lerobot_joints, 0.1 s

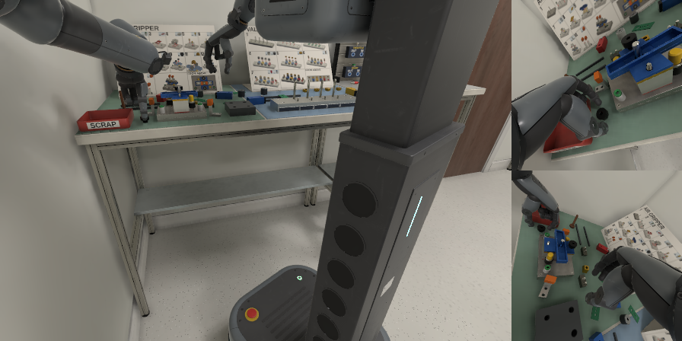R joints 93 60 -98 111 -116 43 -122, 508 -28 987, 0 0 -100, 88 47 0, 36, tips 17 20 124, 26 73 125, 6 73 125, -13 40 66. L joints 23 73 -55 120 27 -49 61, 525 237 882, -1 0 -100, -99 16 1, 22, tips 17 -20 124, 26 -73 125, 6 -44 74, -13 -40 67. Torso joints 711. Base. Camera -278 454 1104, 68 -55 -48, -63 -78 1
{"right_j1.pos": 93.3, "right_j2.pos": 60.1, "right_j3.pos": -97.6, "right_j4.pos": 111.2, "right_j5.pos": -116.2, "right_j6.pos": 42.7, "right_j7.pos": -121.7, "right_grip.pos": 38, "right_thumb_x.pos": 16.7, "right_thumb_y.pos": 20.4, "right_thumb_z.pos": 123.9, "right_index_x.pos": 25.9, "right_index_y.pos": 73.2, "right_index_z.pos": 124.6, "right_middle_x.pos": 5.6, "right_middle_y.pos": 73.5, "right_middle_z.pos": 124.7, "right_ring_x.pos": -13.1, "right_ring_y.pos": 39.8, "right_ring_z.pos": 66.1, "left_j1.pos": 22.8, "left_j2.pos": 72.8, "left_j3.pos": -54.6, "left_j4.pos": 120.4, "left_j5.pos": 26.7, "left_j6.pos": -48.6, "left_j7.pos": 60.7, "left_grip.pos": 23, "left_thumb_x.pos": 16.9, "left_thumb_y.pos": -19.6, "left_thumb_z.pos": 123.5, "left_index_x.pos": 25.9, "left_index_y.pos": -72.6, "left_index_z.pos": 124.8, "left_middle_x.pos": 5.6, "left_middle_y.pos": -43.7, "left_middle_z.pos": 74.5, "left_ring_x.pos": -13.1, "left_ring_y.pos": -40.1, "left_ring_z.pos": 66.6, "t1.pos": 710.9, "forward.pos": 0.0, "left.pos": 0.0, "turn_left.pos": 0.0}

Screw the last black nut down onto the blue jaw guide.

{"right_j1.pos": 93.3, "right_j2.pos": 60.1, "right_j3.pos": -97.6, "right_j4.pos": 111.2, "right_j5.pos": -116.2, "right_j6.pos": 42.7, "right_j7.pos": -121.6, "right_grip.pos": 38, "right_thumb_x.pos": 16.7, "right_thumb_y.pos": 20.6, "right_thumb_z.pos": 123.9, "right_index_x.pos": 25.7, "right_index_y.pos": 73.3, "right_index_z.pos": 124.6, "right_middle_x.pos": 5.6, "right_middle_y.pos": 73.5, "right_middle_z.pos": 124.9, "right_ring_x.pos": -13.2, "right_ring_y.pos": 39.8, "right_ring_z.pos": 65.8, "left_j1.pos": 22.2, "left_j2.pos": 71.7, "left_j3.pos": -55.0, "left_j4.pos": 119.2, "left_j5.pos": 25.3, "left_j6.pos": -48.0, "left_j7.pos": 60.9, "left_grip.pos": 23, "left_thumb_x.pos": 17.0, "left_thumb_y.pos": -19.6, "left_thumb_z.pos": 123.6, "left_index_x.pos": 25.5, "left_index_y.pos": -73.1, "left_index_z.pos": 124.8, "left_middle_x.pos": 5.6, "left_middle_y.pos": -44.0, "left_middle_z.pos": 74.3, "left_ring_x.pos": -13.2, "left_ring_y.pos": -40.1, "left_ring_z.pos": 66.3, "t1.pos": 710.9, "forward.pos": 0.0, "left.pos": 0.0, "turn_left.pos": 0.0}
